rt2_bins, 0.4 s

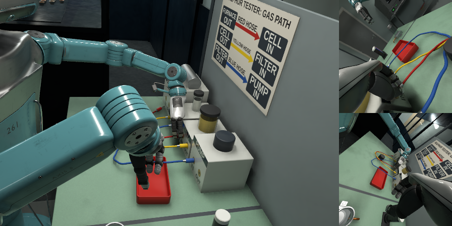R 568 -235 252, 15 -2 -99, 16 99 0, 30, tips 15 24 124, 21 69 125, 4 69 125. L 621 200 61, 17 -6 -98, -15 99 -8, 5, tips 17 -35 124, 22 -56 126, 4 -55 126. Base. Camera 600 -660 656, -1 86 -51, 99 8 11

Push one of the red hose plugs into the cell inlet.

0 128 128 128 128 128 128 174 128 128 128 128 128 128 128 128 128 126 128 128 128 128 128 255 127 137 132 128 122 130 128 126 129 128 128 128
